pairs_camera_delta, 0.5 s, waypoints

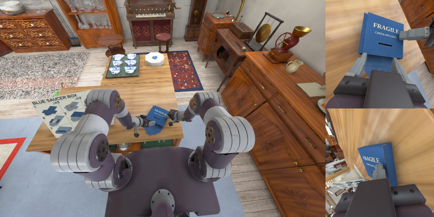R 26 61 874, -61 6 79, 59 70 40, 0. L -100 96 828, 44 7 90, 85 31 -44, 73. Base. Camera 809, 0 -55 -83

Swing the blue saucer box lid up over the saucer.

R: position x=-1 y=+4 z=+3 rotation rx=+0.0 ry=-0.2 rz=+0.1 grip=+1 | L: position x=-16 y=-35 z=+14 rotation rx=-17.8 ry=+6.0 rz=+2.7 grip=-10 | base forward=+0 left=+0 turn_left=+0.0
